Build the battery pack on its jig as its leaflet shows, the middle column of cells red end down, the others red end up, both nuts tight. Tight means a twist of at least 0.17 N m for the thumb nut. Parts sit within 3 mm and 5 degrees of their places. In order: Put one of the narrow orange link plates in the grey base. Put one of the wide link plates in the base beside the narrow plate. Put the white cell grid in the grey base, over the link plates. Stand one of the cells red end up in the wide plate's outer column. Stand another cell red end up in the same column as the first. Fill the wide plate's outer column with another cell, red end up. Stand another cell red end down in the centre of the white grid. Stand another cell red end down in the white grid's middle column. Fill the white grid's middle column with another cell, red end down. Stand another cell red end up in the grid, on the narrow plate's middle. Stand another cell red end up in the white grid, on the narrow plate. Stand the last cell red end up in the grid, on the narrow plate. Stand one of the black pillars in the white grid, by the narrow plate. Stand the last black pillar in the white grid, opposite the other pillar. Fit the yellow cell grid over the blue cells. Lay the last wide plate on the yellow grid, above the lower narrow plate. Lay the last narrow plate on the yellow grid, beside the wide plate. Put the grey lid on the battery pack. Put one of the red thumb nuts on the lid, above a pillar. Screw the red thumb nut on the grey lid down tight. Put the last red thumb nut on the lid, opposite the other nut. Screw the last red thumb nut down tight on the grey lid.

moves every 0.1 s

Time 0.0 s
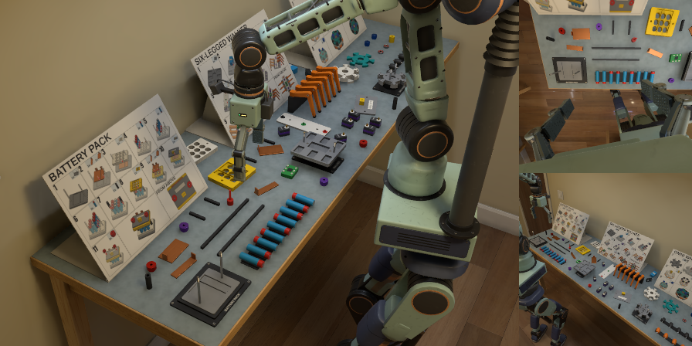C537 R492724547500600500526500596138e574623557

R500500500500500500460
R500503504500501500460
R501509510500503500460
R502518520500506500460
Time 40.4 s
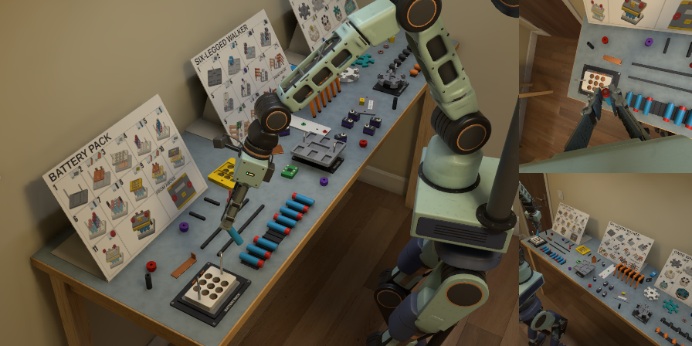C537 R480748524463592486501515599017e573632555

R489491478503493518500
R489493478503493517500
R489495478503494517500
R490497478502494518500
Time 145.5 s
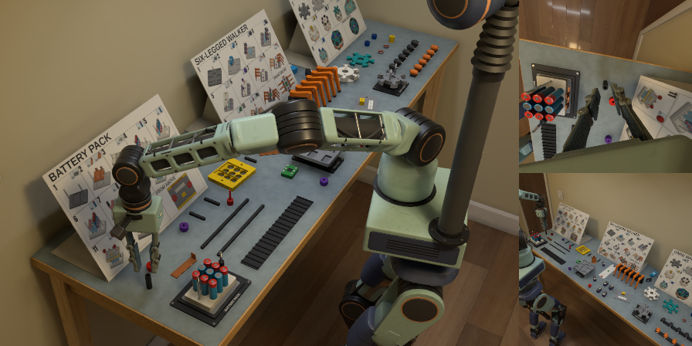C537 R432773514500600500400500510028e515675509

hold
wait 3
R501500501
hold
hold
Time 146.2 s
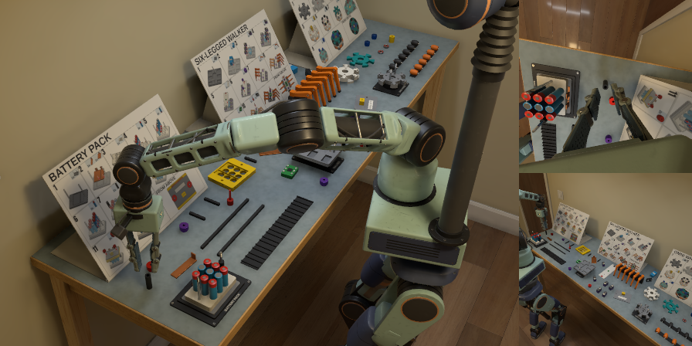C537 R433773514500600500401500510028e516674509

hold
R500507500
R500514500
R500521500
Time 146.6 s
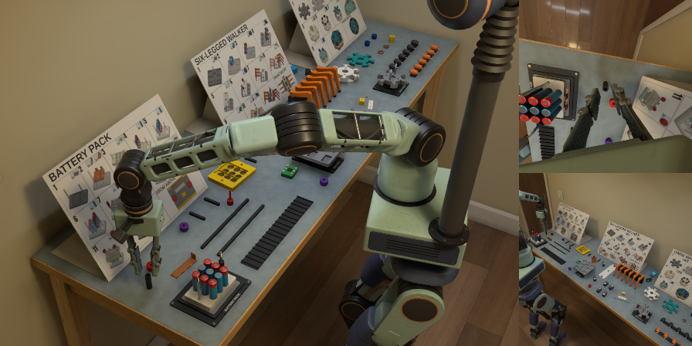C537 R433777514500600500401500510028e515676509

R500523499499499500500
R500518499
R500511500500500500500
R500504500
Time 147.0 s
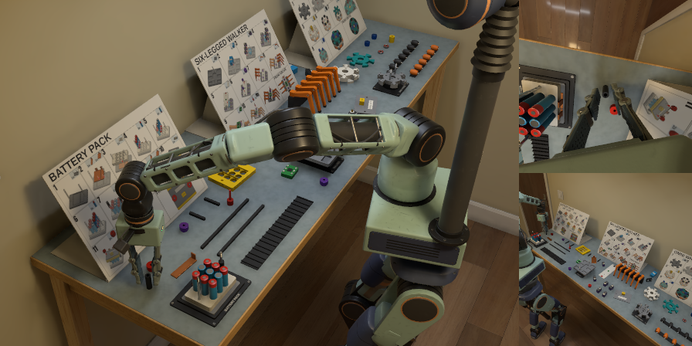C537 R433784514500600500400500510028e513679509

hold
hold
R500500500500500500472
hold
hold
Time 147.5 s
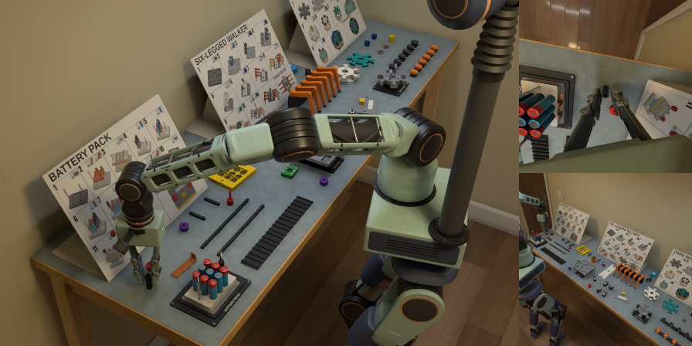C537 R433784514500600500400500510015e513679509

hold
hold
hold
R501489499
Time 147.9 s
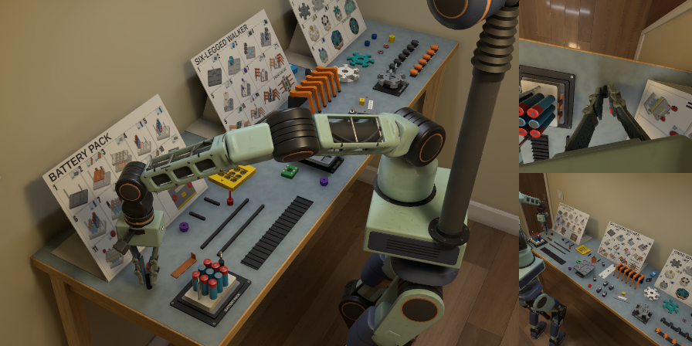C537 R433784514500600500400500510013e513679509

R503476498500501500500
R510465495500504500500e515479494
R519461492500508500500e522474489
R529461487500512500500e530469486
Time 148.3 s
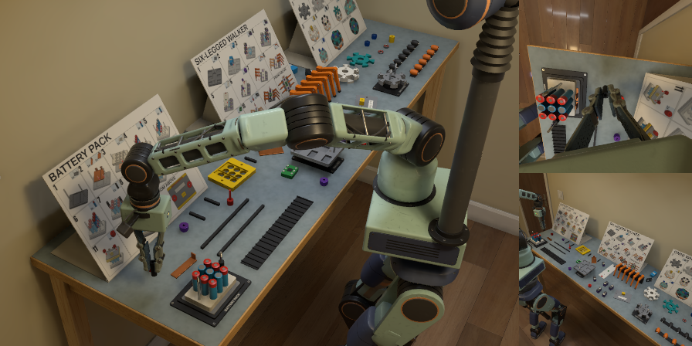C537 R438768511499600499402499518013e520670506

R537465483500515499500
R541468481500516499500
R542471480501517499500
R538482483501516498500e534482488
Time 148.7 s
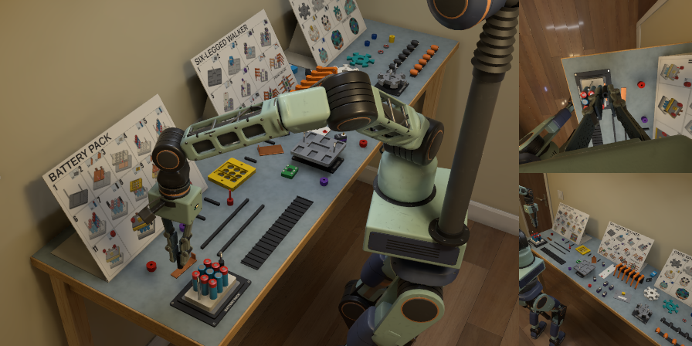C537 R456755503499600499409499541013e537655501

R532494485500513498500e527490489
R520504490500509499500
R510509495500505499500
R504508498
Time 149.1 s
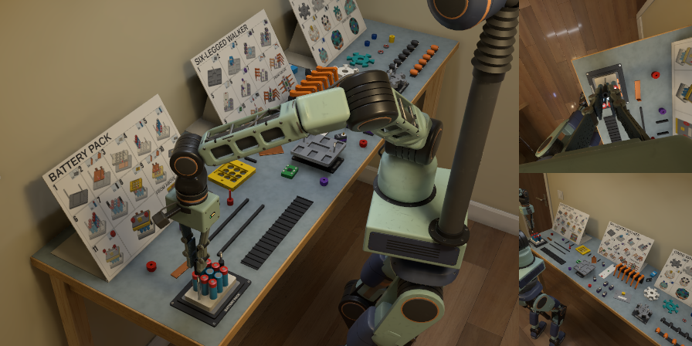C537 R464757499500600499414501552013e545653497

hold
hold
hold
R500502500
R500503500
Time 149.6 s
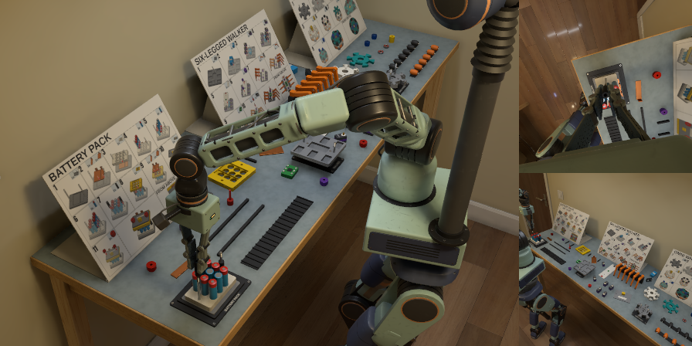C537 R464757499500600499414501552013e545653497

R500505500
R499506500501500501500
R499506500
R500504499500500500500
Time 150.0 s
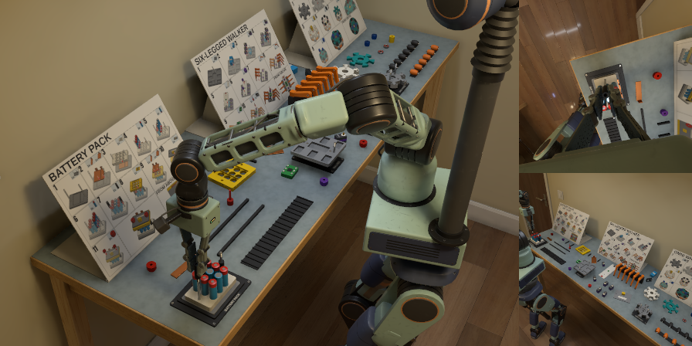C537 R464760499500600500414500552013e545654496

hold
hold
hold
R500507500
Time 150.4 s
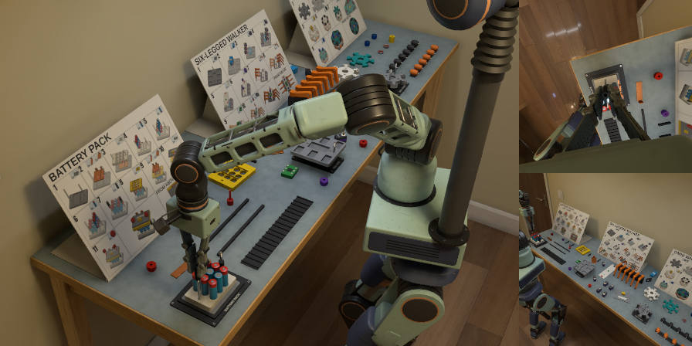C537 R464760499500600500414500552013e544654496

R500516500
R500526500
R501531500e492514492
R500528501e493514492
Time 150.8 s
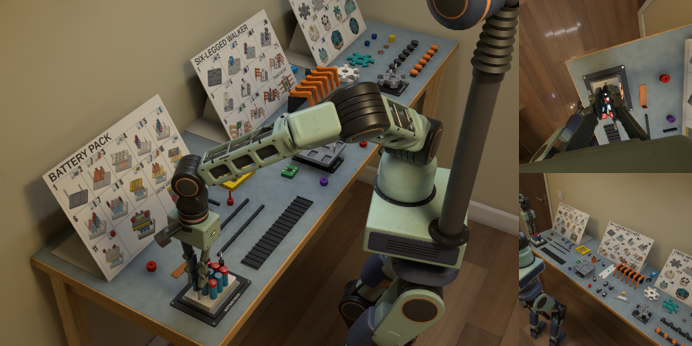C537 R464770499500600500414500552013e541659494

R500522500
R500514500
R500507500
R500502500
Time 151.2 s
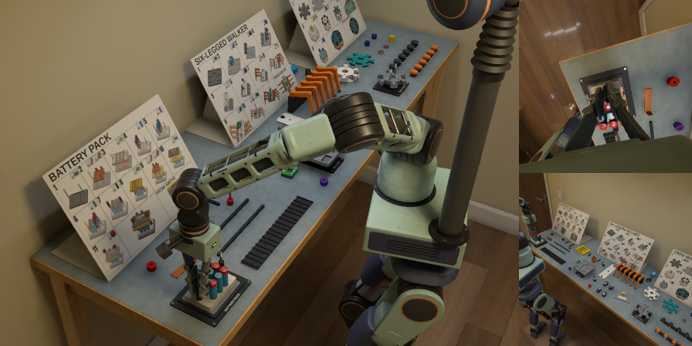C537 R464777499500600500414500552013e539662493

hold
hold
R500500500500500500510
R500500500500500500509
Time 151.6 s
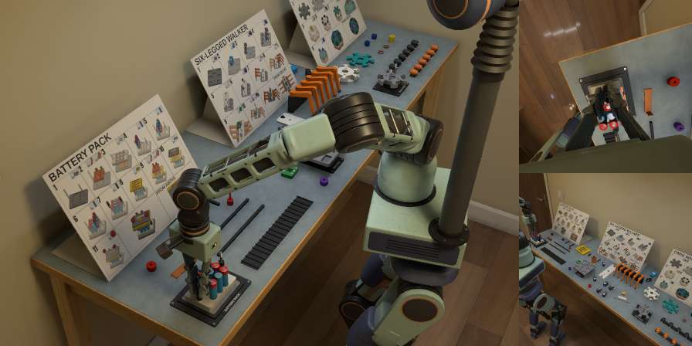C537 R464777499500600500414500552015e539662493

hold
hold
R500496500
R500488500
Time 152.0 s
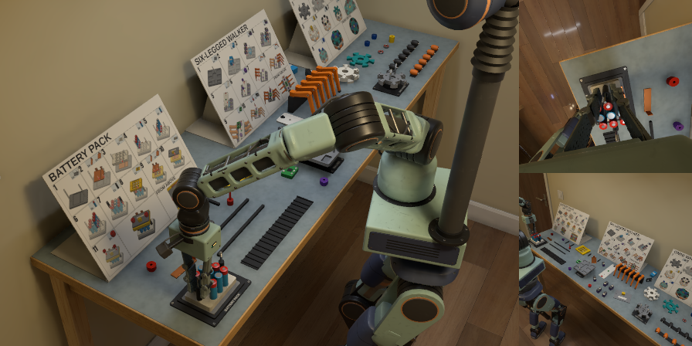C537 R464776499500600500414500552022e539662493

R500475500
R500460500e513484506
R501456504500502500500e514482507
R502460512500505500500e511482509
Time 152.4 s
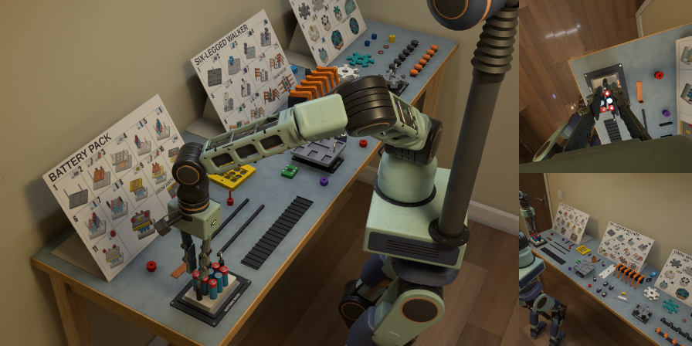C537 R464759501499600500416500553022e544655496

R503474524500509499540
R504490535500513499540
R505501544500517499540
R505506548500519500540e494498508
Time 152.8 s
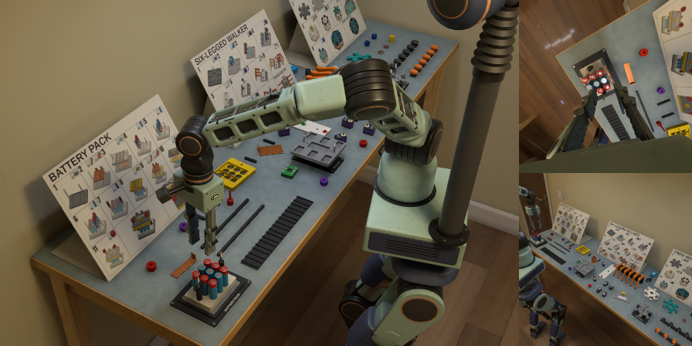C537 R466755517500600499429500570046e545649501

R506508550500519500540e492500507
R506508550501519500540e489500509
R506508550501520499540e487501510
R506508550500519499540e485503511
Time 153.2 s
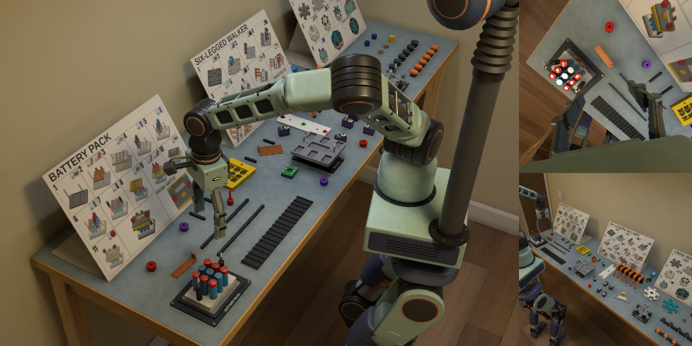C537 R469759539500600500453501588103e540649505

R505508550500519500530e484504511
R505508550501519500500e482504512
R506508550501519500500e481505514
R506508551501520500500e480507516
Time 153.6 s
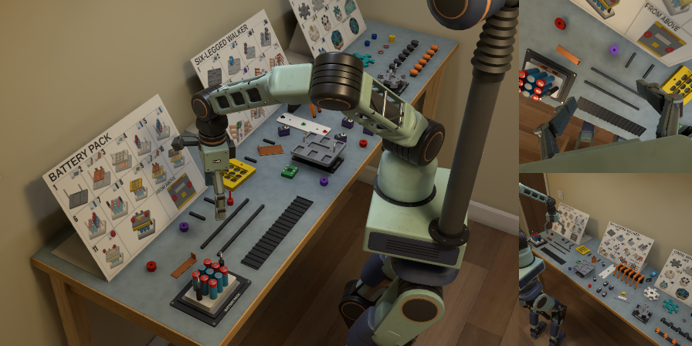C537 R471763561500600500480500598126e532651511

R506508550500520500500e479508517
R506508550500519500500e478509519
R507508550501519500500e477510521
R506508550501519500500e478511523
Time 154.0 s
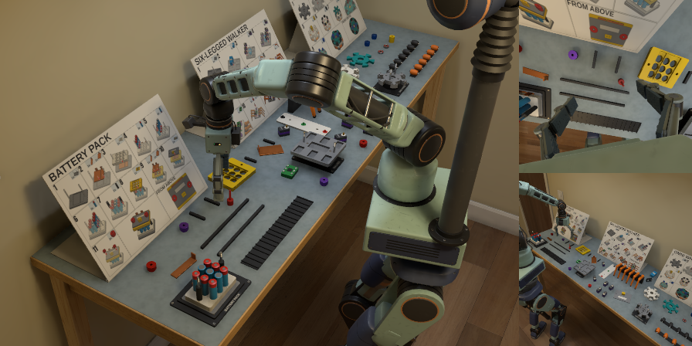C537 R474766582500600500510500600126e522655520

R505508550500519500500e478512525
R506508550500519500500e478514527
R506508550501520500500e479515528
R506507550501519500500e481515530
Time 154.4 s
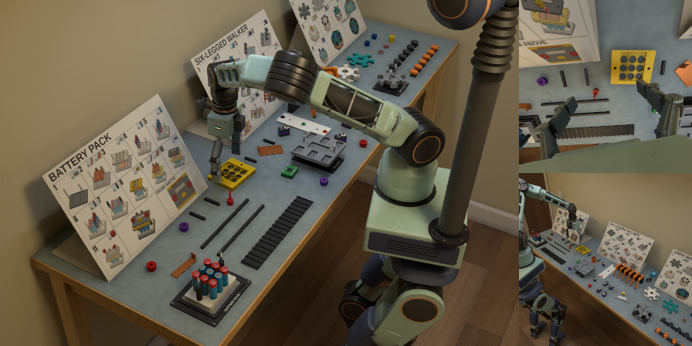C537 R476770604501600499538500592126e513661532

R506509547501518500500e483516531
R505512543501517501500e485516529
R503511531501512501500e489514522
R502509519500507500500
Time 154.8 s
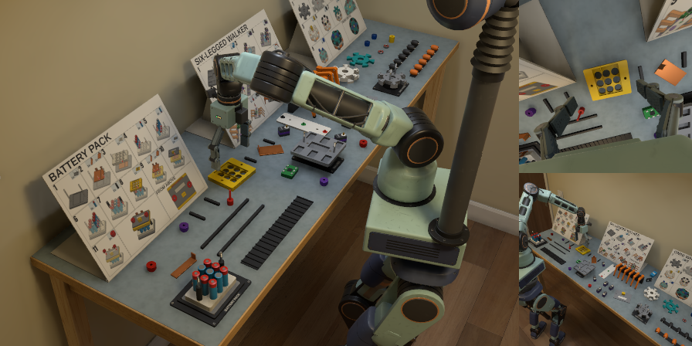C537 R478774621500600499557500582126e506668545

R502506509500504500500
hold
hold
R500500500
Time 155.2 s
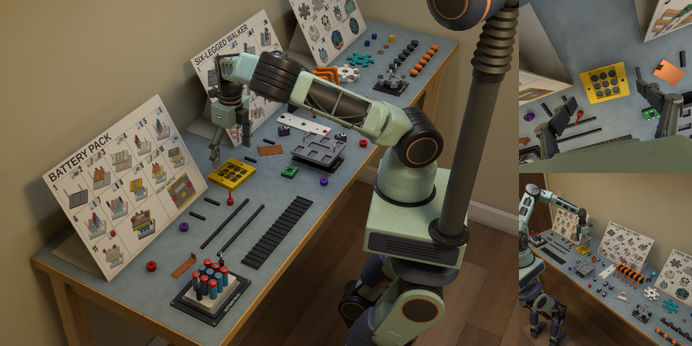C537 R478775622500600499559501580126e505669547

hold
R500506500
R499515500
R499524500501500500500
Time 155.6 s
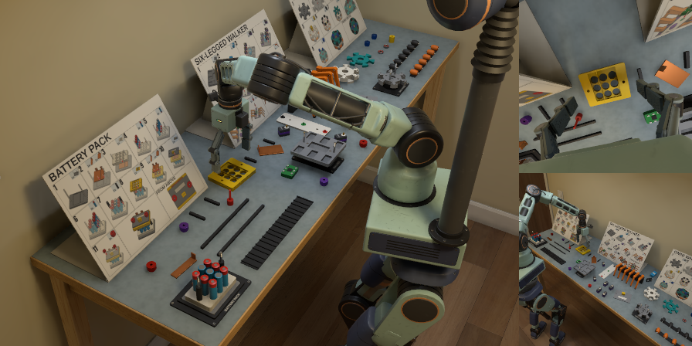C537 R478780622500600499559500580126e504671548

R500530500e492516502
R500528500e492516503
R500521500e495511503
R500511500e498505502
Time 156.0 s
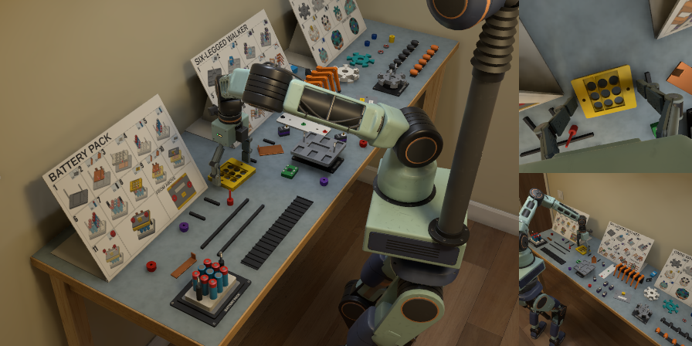C537 R478790622501600500559500580126e501677549

R500504499e499502500
hold
hold
R500500500500499500460
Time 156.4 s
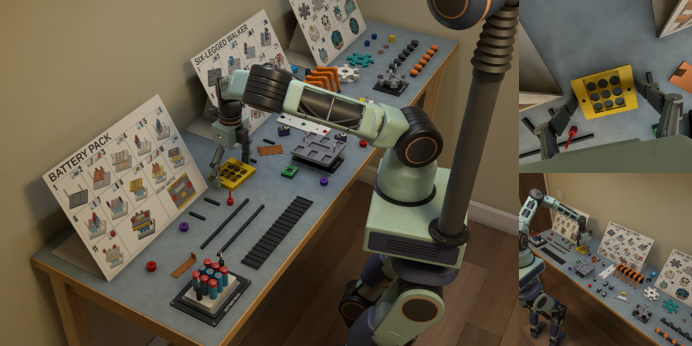C537 R478791622500600500559500581126e501677549

R500500500500499500460
R500500500500500500460
R500500500500500500460
R500500500500500500490
R500500500500500500490
R500500500500500500490
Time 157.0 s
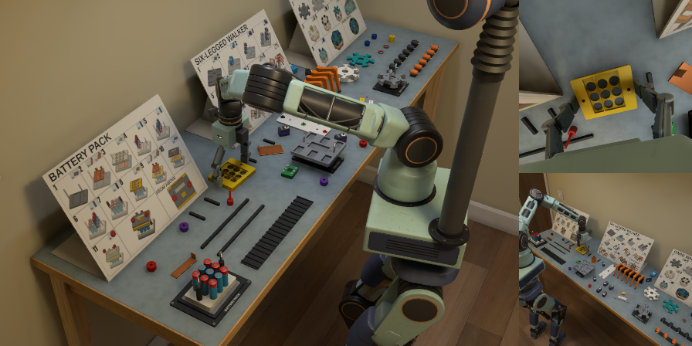C537 R478791622500600500559500581113e501677549

hold
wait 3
R500492500
R500481500
R500466498
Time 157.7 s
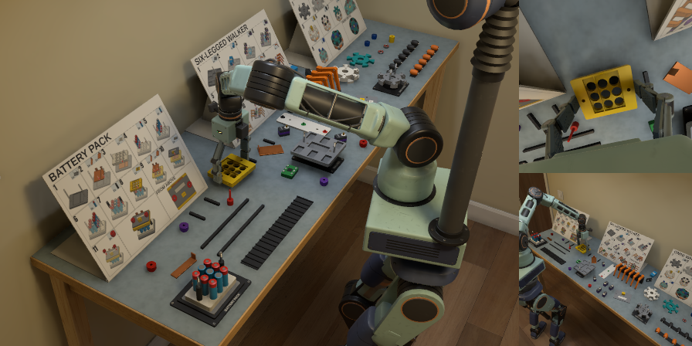C537 R478785622500600500559500581113e502675548

R500457494e511479488
R499458484e513479480
R498467472e515480474
R496478459500499500500e517483466
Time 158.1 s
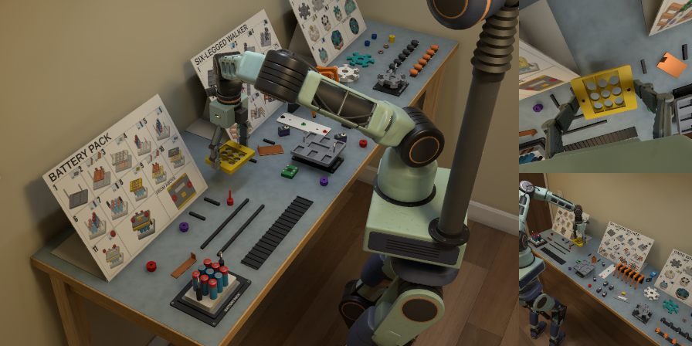C537 R477769613500600501559500581113e508665540

R496487450e518488462
R496493445499498499500e519491461
R496494444e520492463
R495495444e522493463
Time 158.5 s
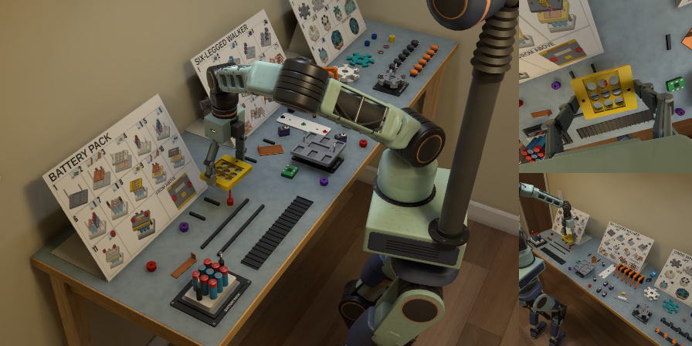C537 R476765589500600500557500582113e517660523

R495495444500499500500e523494465
R496495444499498500500e524495467
R496494445499498500500e524497470
R496495445e525498472
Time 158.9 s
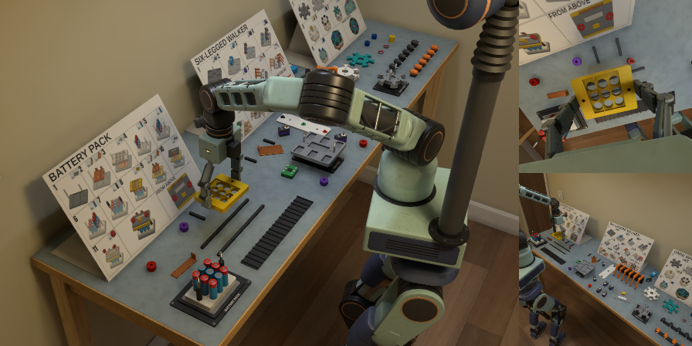C537 R474763565500600500555500583113e528658507

R496495445500499499500e525500474
R496495444499498500500e525501476
R496494445499498500500e523502478
R495494444e522502480
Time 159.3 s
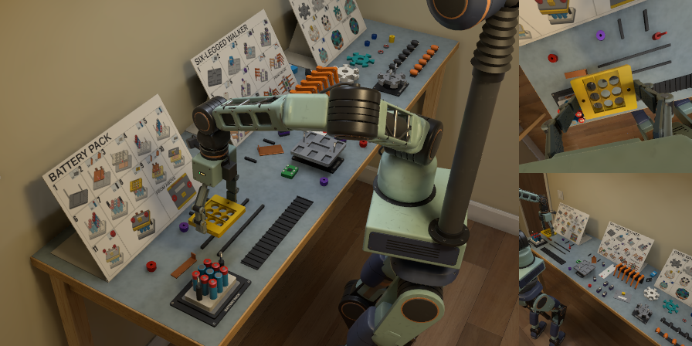C537 R472760541500600501554500584113e539659496

R495495445500498500500e520504482
R496496445e519505483
R496496446499499500500e516506485
R497502454499499500500e511508488
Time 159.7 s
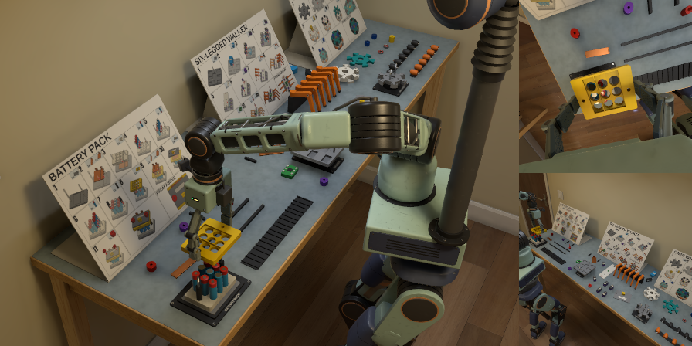C537 R470759517500600501552499585113e548661488

R498510466e505509491
R498512480499499500500e501508494
R499511491
R499507498
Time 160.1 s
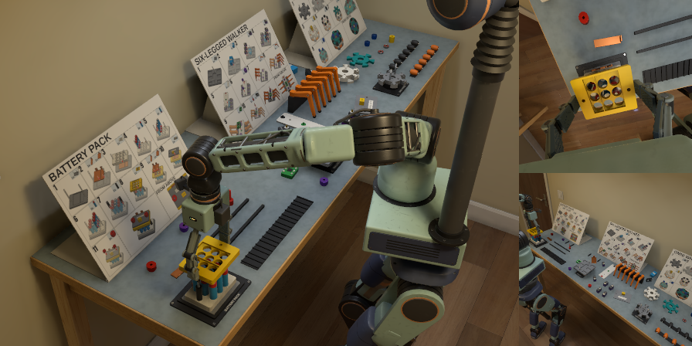C537 R470764509501600500551499586113e549665485

hold
hold
hold
R500501500
R500502500
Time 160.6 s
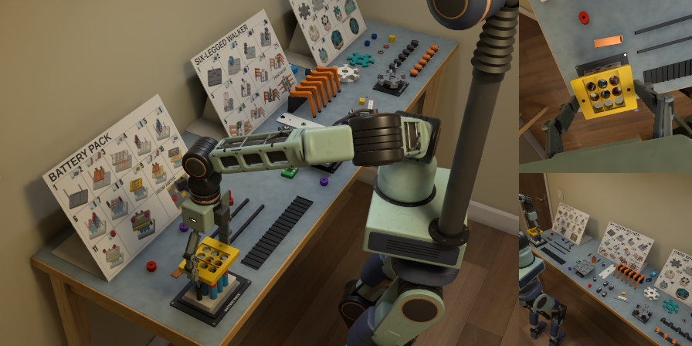C537 R470765509500600500551500586113e548665485

R500505500
R500506500
R500505500
R500503500
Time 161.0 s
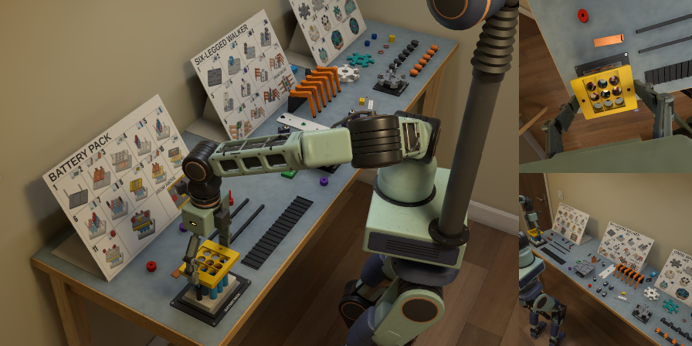C537 R470767509501600500551500586113e548666485

hold
hold
hold
R500504501
R500509501
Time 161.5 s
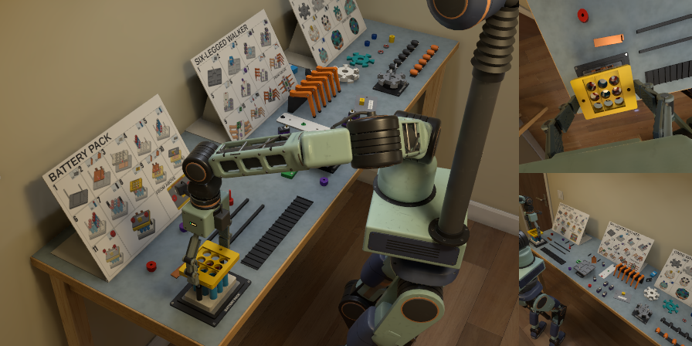C537 R470768509500600500551500586113e548666485

R500513500
R500514500
R500510500
R500506500
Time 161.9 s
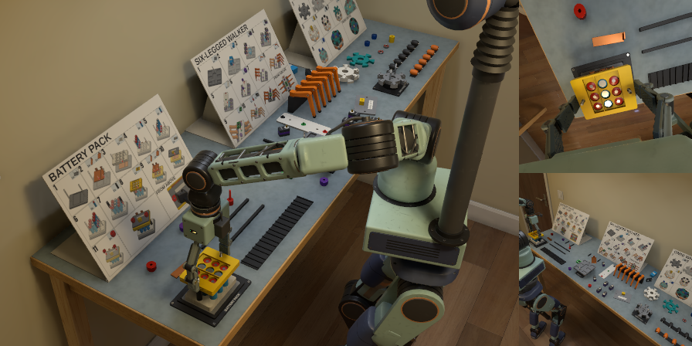C537 R470773510501600500551500586113e546669484

hold
hold
R500500500500500500511
hold
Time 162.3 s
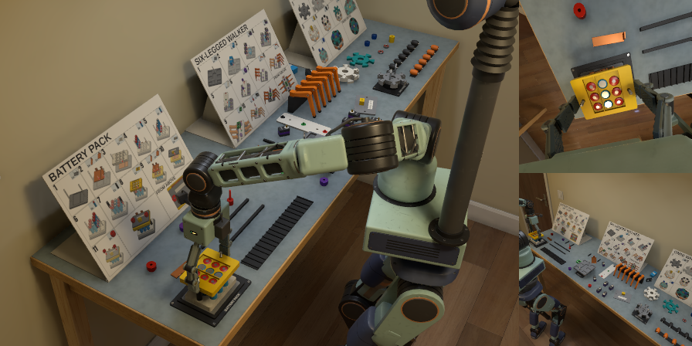C537 R470774510500600500551500586114e546669484

hold
hold
R500499500
R500490500e504497499
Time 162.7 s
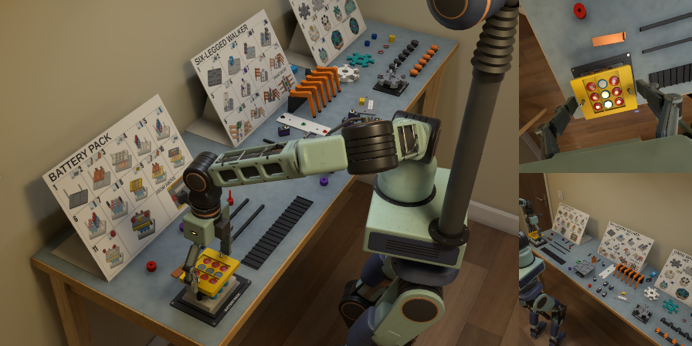C537 R469773510500600500551500586125e546669484

R501478500e507492501
R501465502e510485505
R501459506500501500460e510481508
R503466518500503500460e506482509
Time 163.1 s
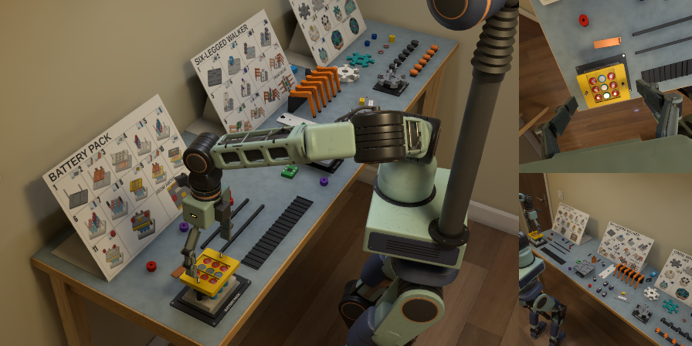C537 R470760511500600500552500586124e550663486

R506479529500505500460e500486510
R508494542500507499460e494491511
R510502551500509499460e488494512
R510507554500510500460e485496513
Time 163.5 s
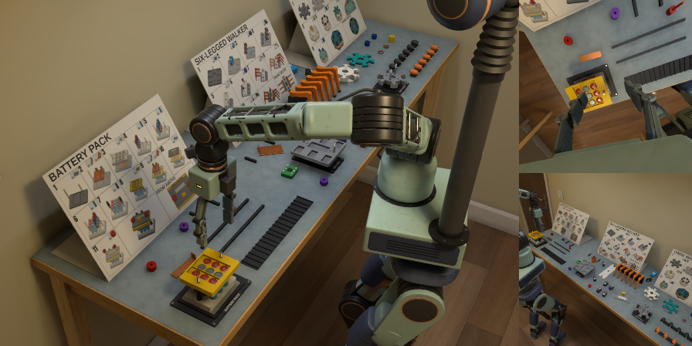C537 R473755528500600500560500580077e548658491

R510508554500509500460e483496514
R511508555501509500460e480498516
R511507556501509500468e478499517
R511507554500509500500e477500519
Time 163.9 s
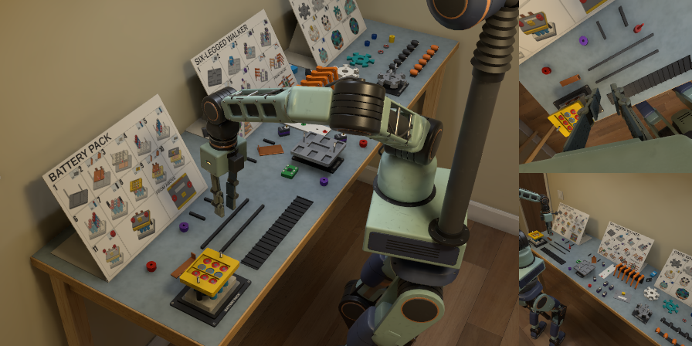C537 R478759551500600500571500571019e539656498

R511508554501510500500e475501522
R511508554501510500500e474502524
R511507554501509499500e473504527
R511507555501509500500e473505529
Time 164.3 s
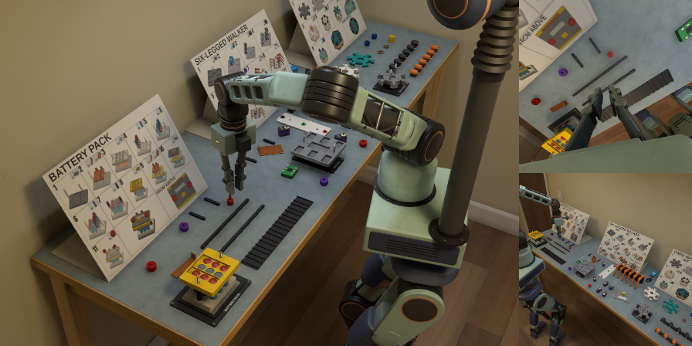C537 R483762575500600499580500560016e528657509

R510507554501509500500e474506531
R511507554500509500500e474507534
R511508554500509500500e475509537
R511507555501509500500e477510538
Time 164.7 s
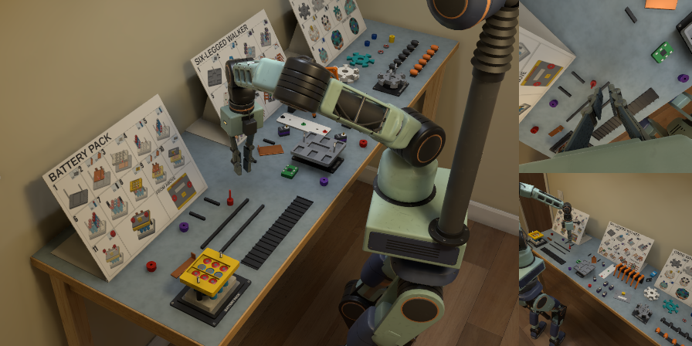C537 R487765599500600499588500548016e516660525

R511507555501509500500e479511540
R510507554501509500500e482511542
R510507554501510500500e484513543
R511507555501510501500e486515544
